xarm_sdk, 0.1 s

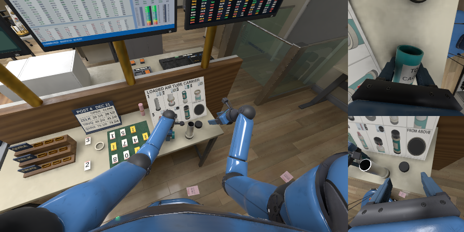R 572 -301 175, 48 34 -81, 60 -80 1, 77. L 562 -3 19, 0 7 -100, -100 7 0, 53. Base. Camera 104 -6 848, 60 -5 -80, -9 -100 0
right.set_servo_cartesian([572.0, -300.9, 174.7, 179.2, -36.0, 37.1])
right.set_gripper_position(701)
left.set_servo_cartesian([562.5, -2.8, 18.8, 179.8, 4.1, -94.3])
left.set_gripper_position(477)
base.move(0.0, 0.0, 0.0)

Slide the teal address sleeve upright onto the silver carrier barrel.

right.set_servo_cartesian([572.1, -300.9, 174.6, 179.2, -36.0, 37.1])
left.set_servo_cartesian([562.8, -1.8, 25.4, 179.8, 4.0, -94.3])
left.set_gripper_position(406)
base.move(0.2, 0.0, 0.0)
